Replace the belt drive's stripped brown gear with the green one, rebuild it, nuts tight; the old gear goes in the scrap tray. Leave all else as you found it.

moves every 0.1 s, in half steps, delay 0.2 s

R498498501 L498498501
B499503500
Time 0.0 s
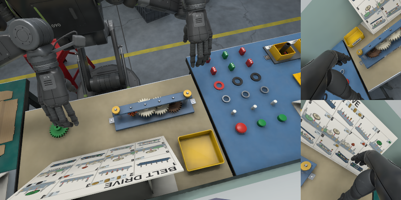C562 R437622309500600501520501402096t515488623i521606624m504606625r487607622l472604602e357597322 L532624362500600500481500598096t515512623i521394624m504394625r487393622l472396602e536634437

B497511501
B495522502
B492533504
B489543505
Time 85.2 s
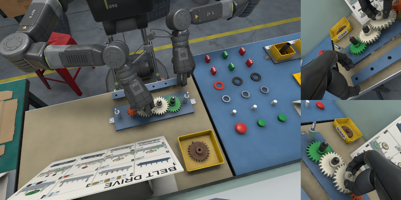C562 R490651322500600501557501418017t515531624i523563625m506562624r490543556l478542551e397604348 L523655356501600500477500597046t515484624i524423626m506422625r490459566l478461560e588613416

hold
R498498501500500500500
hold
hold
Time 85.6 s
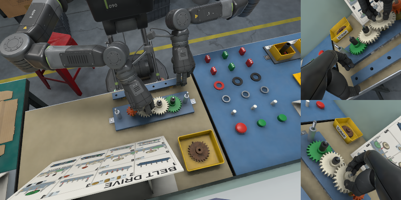C562 R490651322500600501557501418017t514531624i523563625m505562624r490543556l478542551e397604348 L523655356501600500477500597046t515484624i524423626m506422625r490459566l478461560e588613416

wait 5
Rt503521493
R498500501t501510497i499494498m500495498
R498504501t500499500i500501500m500500501
Rm500501500
R497504502t500499500i500502500m500502500
Rt500498500i500502500m500503499
R497498502t500497500i500504500m500504500
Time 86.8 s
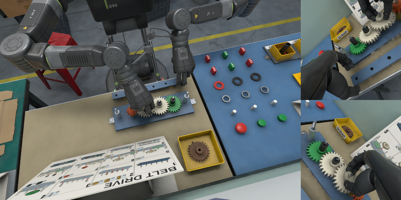C562 R490651322500600500557500418021t514529624i524564625m505564624r490543556l478542551e397604348 L523655356501600500477500597046t515484624i524423626m506422625r490459566l478461560e588613416

R500472503t501489500i500511500m500510500r500498503l500500502
R495442506t501485500i500515500m500512501r500498506l500500503
R472438519500508500500t501490501i500510501m501509501r500499505l500499503
R443462534500518500500t500496501i500503501r500500503l501498505
R422494543500526500500i500499500r500500502l501498504
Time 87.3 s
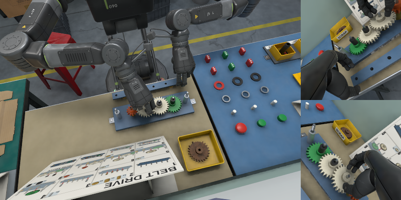C562 R490644323500600501557500418044t515517624i524577625m506575625r490541560l478542553e395600348 L523655356501600500477500597046t515484624i524423626m506422625r490459566l478461560e588613416

R413512548500532500500t500501500r500500502l501499503
R411526549501536502500r500500502l500499502
R412532550501536502500r500500502l500500502
R423540545501528502500r500500502
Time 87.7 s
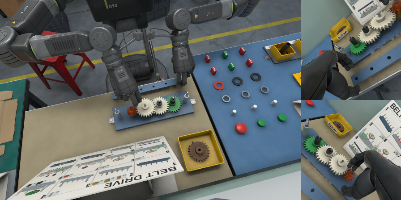C562 R475643331501600500541500409046t515516625i524577625m506577625r490541563l479539558e384600350 L523655356501600500477500597046t515484624i524423626m506422625r490459566l478461560e588613416

R435544538500518500500r500500502
R460544524
R481536512
R496520505501500502500
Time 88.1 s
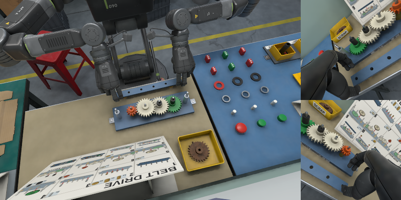C562 R462650338501600500525500403046t515516624i524577625m506577625r490541565l478539560e376603353 L523655356501600500477500597046t515484624i524423626m506422625r490459566l478461560e588613416

R500506503
hold
hold
R498510501 L498512501500498500500
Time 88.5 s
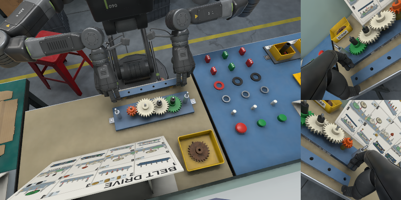C562 R460655340500600501525501403046t515516624i524577625m506577625r490541566l479539560e374606354 L523655356501600500477500597046t515484624i524423626m506422625r490459566l478461560e588613416

R497524502 L497528500
R497538502 L500538500
R498538501 L500536500
R501524502 L500522503
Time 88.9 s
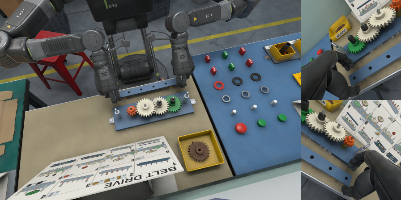C562 R459659340500600501525501403046t515516624i524577625m506577625r490541566l479539560e374608355 L523660355501600500476500597046t515484624i524423626m506422625r490459566l478461560e588615416

L500508503
hold
R498498501
hold
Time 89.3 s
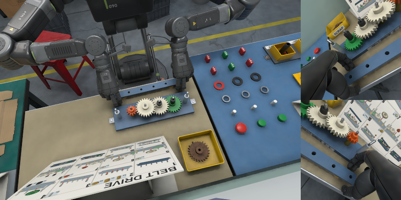C562 R460663340500600501525501403046t515516624i524577625m506577625r490541566l478539560e374610355 L523663356501600500476500597046t515484624i524423626m506422625r490459566l478461560e588617417

Rt500506500i500495500m500494500 Lt500494500i500506500m500506500
R498496501t500511500i500489500m500489500 L498496501t500488500i500512500m500511500
Rt500512500i500488500m500489500 Lt500494500i500506500m500506500
Rt500505499i500498500m500498499 Lt500494499i500503499m500503499l500500499
Rt501511497i499497499m500496498r500500498l500500498 Lt501487497i499506498m500506498r500500497l501500498
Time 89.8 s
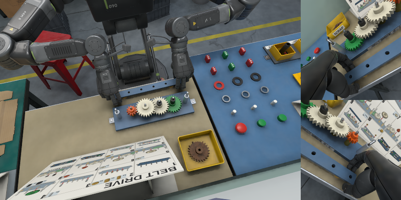C562 R459663340500600501525501403028t515525625i524568625m506568626r490541566l479539560e374610355 L523663356501600500476500597029t515476625i524432626m506431625r490459566l478461560e588617417

Rt502518495i499493498m499492497r500500497l501500497 Lt502480494i499511497m499510496l501500497
Rt502518495i499491498m499490497 Lm499509497r500500497
Ri499490498m499489497r500500497l501501497 Lr500500497l501499497
R498482501t502518495r500500497 L498482501
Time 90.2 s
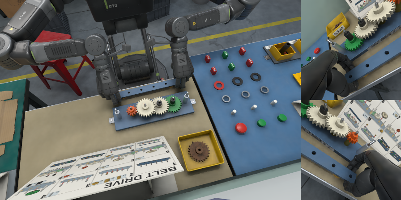C562 R459663340500600501525501403025t515527624i523568625m506568625r490541563l479539557e374610355 L523663356501600500476500597025t515472624i524432625m506432624r490459563l479461557e588617417

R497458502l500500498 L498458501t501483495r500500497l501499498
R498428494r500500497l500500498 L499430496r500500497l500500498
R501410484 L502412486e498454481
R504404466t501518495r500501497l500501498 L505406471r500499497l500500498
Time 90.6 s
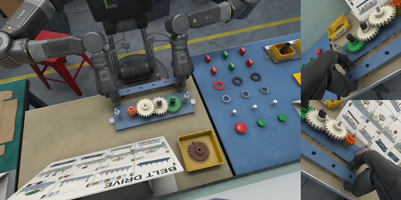C562 R459656340500600501525501403025t515527624i523567625m506567625r491540560l479540554e374606355 L523656355500600500476500597025t515472624i524433625m506432624r490459560l479460554e588614416

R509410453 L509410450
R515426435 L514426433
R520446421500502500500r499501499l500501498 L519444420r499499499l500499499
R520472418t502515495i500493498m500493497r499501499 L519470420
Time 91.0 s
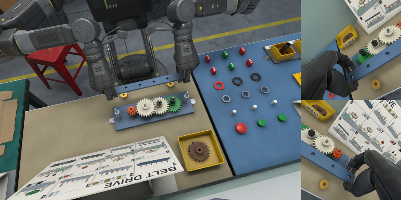C562 R461638330500600501525501403016t515533623i523564624m506563624r491541557l479541552e376597353 L525639346501600500476500597025t515472624i524432625m506432624r490459557l479460552e586606410

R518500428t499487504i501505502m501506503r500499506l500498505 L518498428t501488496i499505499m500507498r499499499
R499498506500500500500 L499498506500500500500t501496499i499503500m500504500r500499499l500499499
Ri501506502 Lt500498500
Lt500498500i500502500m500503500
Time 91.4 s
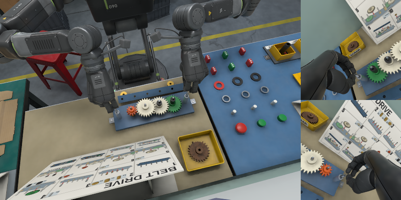C562 R464636319500600502524502403013t515535623i523563625m506562625r490540562l478539556e380597352 L527636334500600501476499597000t516455619i522443623m506441622r490458556l478459551e583605406

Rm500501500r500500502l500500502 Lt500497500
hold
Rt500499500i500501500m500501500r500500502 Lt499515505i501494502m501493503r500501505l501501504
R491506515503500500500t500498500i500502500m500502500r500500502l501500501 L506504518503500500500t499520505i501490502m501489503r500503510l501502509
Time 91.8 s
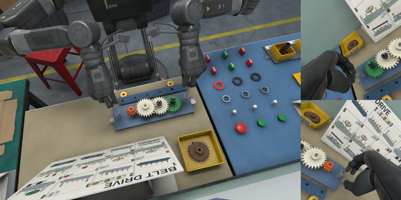C562 R463635322500600501524501403021t515529624i524565625m506565625r490540564l478539558e379596352 L527635338500600500476500597000t516454619i523443623m506444622r490457556l478458551e584605407

R480514536508502501500 L519514544508498501500l501502508
R470528556515504503500 L531524569515496503500m500495501
R466538570519504505500 L540530581519496505500
R469558565522504506500 L540548578522498506500e534508567
